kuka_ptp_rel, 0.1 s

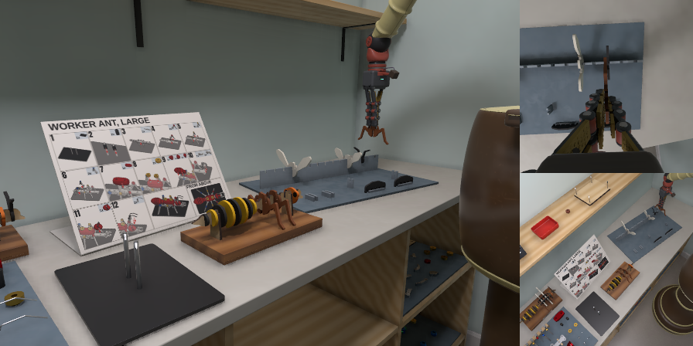R joints 5 30 33 68 -1 47 -14, 702 -56 213, 0 -1 -100, 17 -99 1, 5. Torso joints 352. Base. Camera -431 849 338, 90 -36 -23, -37 -93 0

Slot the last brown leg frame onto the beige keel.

PTP_REL {A1 -1.34, A2 -2.36, A3 1.22, A4 2.66, A5 -0.01, A6 -1.52, A7 1.35}
GRIP(0.0)
